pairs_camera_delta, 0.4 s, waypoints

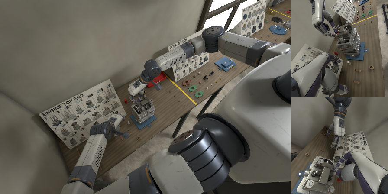R -51 12 854, 0 54 84, -90 37 -23, 0, tips 26 39 124, 22 62 125, 7 44 74, -10 40 66, -21 39 60. L -149 171 818, 0 54 84, -22 82 -53, 81, tips 15 2 124, 24 -95 125, 6 -95 125, -10 -40 66, -22 -39 59. Base. Camera 950, 0 -54 -84

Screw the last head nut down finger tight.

R: position x=+0 y=+2 z=-1 rotation rx=+0.0 ry=+4.4 rz=+6.9 thumb thumb_x=+3 thumb_y=+23 thumb_z=-11 index index_x=-1 index_y=-15 index_z=-5 middle middle_x=+0 middle_y=+0 middle_z=+0 ring ring_x=+0 ring_y=+0 ring_z=-1 little little_x=+0 little_y=+0 little_z=+0 | L: position x=+0 y=+1 z=+0 grip=+1 thumb thumb_x=+0 thumb_y=+0 thumb_z=+0 middle middle_x=+0 middle_y=+0 middle_z=+0 ring ring_x=+0 ring_y=+0 ring_z=-1 little little_x=+1 little_y=+1 little_z=+0
